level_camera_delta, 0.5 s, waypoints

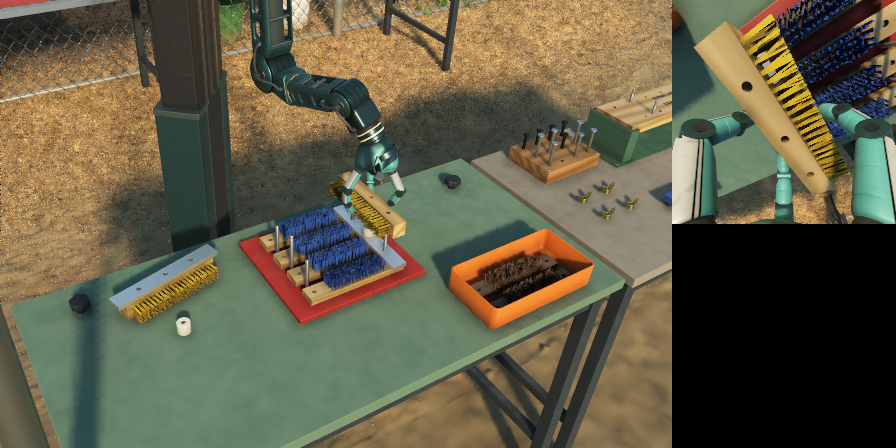R 113 911 1278, -2 100 -1, -88 -1 48, 74, tips 0 -42 152, 46 26 153, -35 20 151. Base. Camera 1044, 2 61 79, 100 -4 0

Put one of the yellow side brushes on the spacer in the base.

R500516500500499500486t500504499i482489497m506497499 B500500500
